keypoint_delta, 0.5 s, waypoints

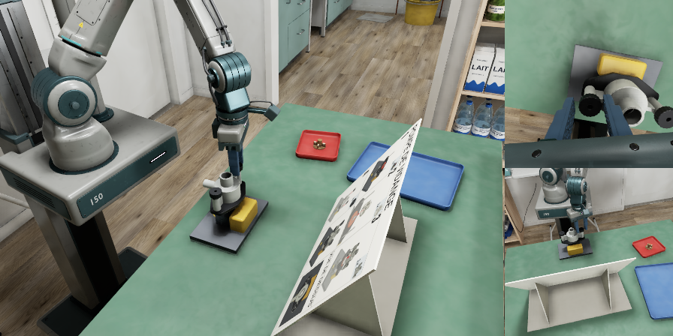R -59 539 761, 0 100 0, -16 0 -99, 35. Camera 674, -3 59 81, 100 4 0

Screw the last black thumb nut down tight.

R500501499448499480553499521
